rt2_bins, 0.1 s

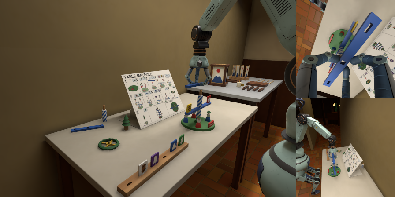R 410 -227 224, -1 0 -100, 100 -1 -1, 25, tips 0 -23 133, 16 11 131, -16 11 131. Base. Camera -11 609 393, 65 -72 -26, -74 -68 2

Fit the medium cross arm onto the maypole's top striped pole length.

0 127 123 122 128 128 128 235 128 128 128 128 128 128 128 128 128 128 128 128
